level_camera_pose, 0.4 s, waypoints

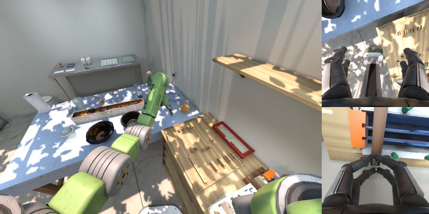R 787 685 -14, 0 100 0, -51 0 86, 0, tips 18 -10 146, 18 5 144, -18 9 146, -18 -5 145. L -1 544 520, 0 100 0, 100 0 6, 126, tips 18 74 147, 18 -74 147, -18 -74 147, -18 74 147. Base. Camera 837, 0 68 73, 100 0 0
R697671247500600500449500586000t500500500i500500500m500500500r500500500 L500636380500600500600500506126t500500500i500500500m500500500r500500500 B500500500

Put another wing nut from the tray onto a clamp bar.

R697671247500600500537500593000t500505498i500496499m500493497r500504498
